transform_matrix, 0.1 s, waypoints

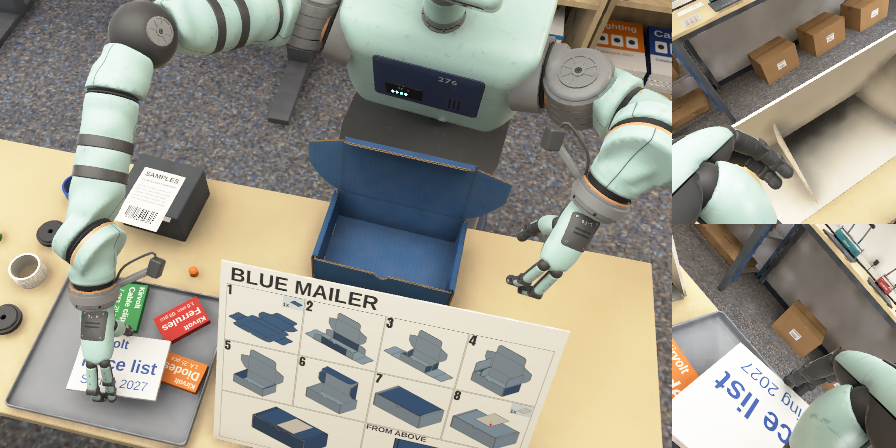R 732 -291 834, 0 4 -100, 97 23 1, 81, tips 13 -10 103, 18 89 104, 4 89 105. L 487 200 1034, -18 -39 -90, -97 -8 23, 47, tips 13 -9 104, 17 -69 106, 3 -69 105. Base. Camera 938 103 1717, -52 -17 -84, -33 94 2
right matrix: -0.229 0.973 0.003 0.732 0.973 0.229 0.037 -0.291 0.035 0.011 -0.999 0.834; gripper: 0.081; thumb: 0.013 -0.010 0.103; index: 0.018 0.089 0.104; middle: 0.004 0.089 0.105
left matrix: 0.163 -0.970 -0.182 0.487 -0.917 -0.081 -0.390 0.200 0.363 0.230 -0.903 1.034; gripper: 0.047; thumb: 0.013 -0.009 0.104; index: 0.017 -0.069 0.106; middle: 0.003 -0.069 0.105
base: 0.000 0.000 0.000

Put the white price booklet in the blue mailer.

right matrix: -0.337 0.941 -0.011 0.721 0.940 0.337 0.045 -0.293 0.046 0.005 -0.999 0.854; gripper: 0.072; thumb: 0.013 -0.002 0.105; index: 0.018 0.084 0.106; middle: 0.004 0.085 0.106
left matrix: 0.166 -0.968 -0.186 0.486 -0.915 -0.081 -0.395 0.201 0.368 0.236 -0.899 1.034
base: 0.001 0.000 0.000
